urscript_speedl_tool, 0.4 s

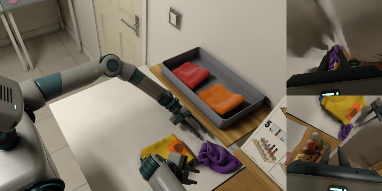R 193 898 430, 62 74 26, 28 -51 81, 29. L 298 1066 745, 72 50 -49, 59 -80 5, 34. Base. Camera 1115, 0 73 69, 100 0 0

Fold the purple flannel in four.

speedl(in_tool([0.000, 0.000, 0.000, 0.00, 0.00, 0.00]), a=5) # right
rq_move(196) # right
speedl(in_tool([0.005, 0.005, 0.042, 0.07, -0.19, 0.11]), a=5) # left
rq_move(189) # left
set_base([0.000, 0.000, 0.000])
